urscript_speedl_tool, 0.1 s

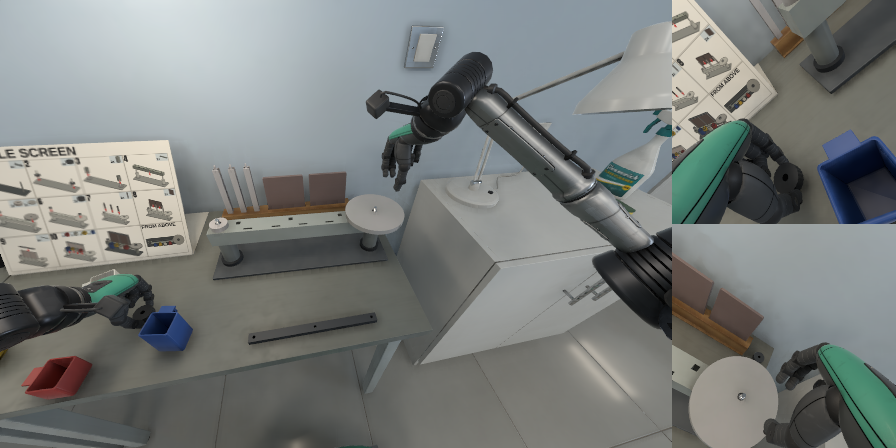R 134 250 437, 0 100 0, -12 0 99, 42, tips 15 18 124, 24 76 125, 6 76 125, -10 40 66, -21 39 60. L -391 462 228, 0 100 0, 11 0 -99, 17, tips 15 -24 124, 15 -68 125, 6 -44 67, -10 -40 59, -21 -40 53. Base. Head -8 30. Camera 492, 2 67 75, 100 -3 0

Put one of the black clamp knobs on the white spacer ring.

speedl(in_tool([0.000, 0.000, 0.000, 0.00, 0.00, 0.00]), a=5) # right
rq_move(142) # right
set_thumb([0.000, 0.000, 0.000]) # right
set_index([0.000, 0.000, 0.000]) # right
set_middle([0.000, 0.000, 0.000]) # right
set_ring([0.000, 0.000, 0.000]) # right
set_little([0.000, 0.000, 0.000]) # right
speedl(in_tool([-0.006, -0.003, -0.134, 0.00, 0.00, 0.00]), a=5) # left
rq_move(251) # left
set_thumb([0.000, 0.000, 0.000]) # left
set_index([0.000, 0.000, 0.000]) # left
set_middle([0.000, 0.000, 0.000]) # left
set_ring([0.000, 0.000, 0.000]) # left
set_little([0.000, 0.000, 0.000]) # left
set_base([0.000, 0.000, 0.00])
set_head([0.00, 0.00])
